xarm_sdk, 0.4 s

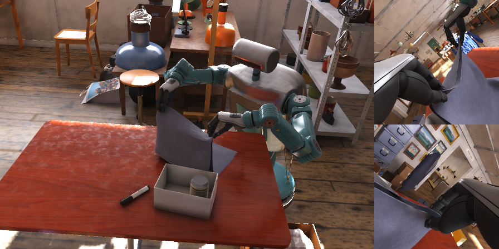R 757 -59 983, 48 14 -87, 83 25 50, 1, tips 16 33 125, 23 50 125, 5 49 126. L 706 187 969, 33 -41 -85, -53 67 -53, 0, tips 14 -36 126, 20 -51 126, 4 -52 126. Camera 1559 921 1684, -59 -61 -52, -74 67 5
right.set_servo_cartesian([756.7, -59.3, 983.4, 149.9, 0.2, 107.0])
right.set_gripper_position(7)
right.move_thumb(15.7, 33.2, 125.5)
right.move_index(23.4, 49.5, 125.4)
right.move_middle(4.9, 48.5, 125.9)
left.set_servo_cartesian([706.3, 186.5, 968.6, -148.2, 0.2, -141.7])
left.set_gripper_position(3)
left.move_thumb(14.3, -36.5, 126.1)
left.move_index(19.8, -51.0, 125.8)
left.move_middle(4.5, -52.5, 126.1)

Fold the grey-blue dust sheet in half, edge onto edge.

right.set_servo_cartesian([725.4, -67.3, 1018.1, 146.7, 0.1, 109.3])
right.set_gripper_position(0)
right.move_thumb(16.4, 51.4, 119.5)
right.move_index(20.3, 38.6, 120.8)
right.move_middle(4.6, 42.4, 122.9)
left.set_servo_cartesian([674.8, 179.8, 1003.4, -146.0, 0.0, -142.5])
left.set_gripper_position(0)
left.move_thumb(17.0, -58.0, 119.0)
left.move_index(20.0, -39.8, 121.5)
left.move_middle(4.7, -46.5, 123.2)
